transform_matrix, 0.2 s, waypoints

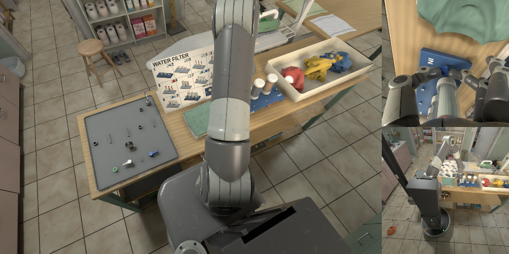R 459 -380 57, 2 -9 -100, 98 21 0, 15, tips 0 -21 159, 30 100 173, 0 17 158, -30 100 174. Base. Head -26 60. Camera 0 127 895, 45 -22 -87, -44 -90 0
matrix: -0.213 0.977 0.017 0.459 0.973 0.214 -0.089 -0.380 -0.091 -0.003 -0.996 0.057; gripper: 0.015; thumb: 0.000 -0.021 0.159; index: 0.030 0.100 0.173; middle: 0.000 0.017 0.158; ring: -0.030 0.100 0.174
base: 0.000 0.000 0.000
head: -0.454 1.046

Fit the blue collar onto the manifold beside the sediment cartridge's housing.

matrix: -0.230 0.973 0.018 0.458 0.969 0.231 -0.089 -0.382 -0.091 -0.003 -0.996 0.069; gripper: 0.001; thumb: 0.000 -0.018 0.157; middle: 0.000 0.014 0.157; ring: -0.030 0.101 0.174
